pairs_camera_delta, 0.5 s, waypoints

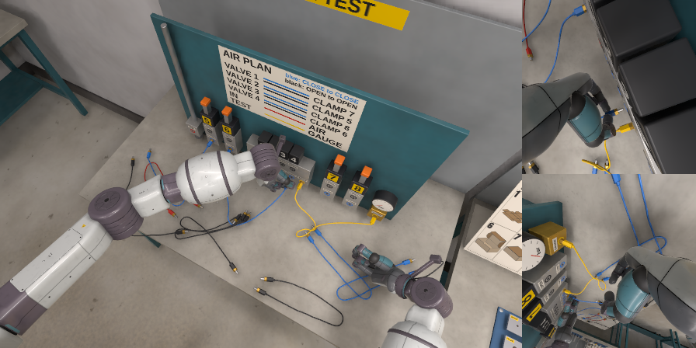R 284 232 1022, -75 -55 36, 7 48 87, 9, tips 24 37 133, 26 79 136, 9 55 93. L 93 51 1191, 69 46 57, 66 -5 -75, 0, tips 25 -44 133, 27 -71 136, 9 -56 79. Base. Camera 1949, -3 -47 -88

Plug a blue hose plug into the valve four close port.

R: position x=-1 y=-1 z=-1 grip=+1 index index_x=+0 index_y=+1 index_z=+0 middle middle_x=+0 middle_y=+0 middle_z=+0 | L: position x=+3 y=-8 z=+3 rotation rx=+0.2 ry=+0.0 rz=-0.2 grip=+1 thumb thumb_x=+0 thumb_y=-5 thumb_z=-2 index index_x=+1 index_y=+5 index_z=-3 middle middle_x=+0 middle_y=+1 middle_z=+1 | base forward=+0 left=+0 turn_left=+0.0
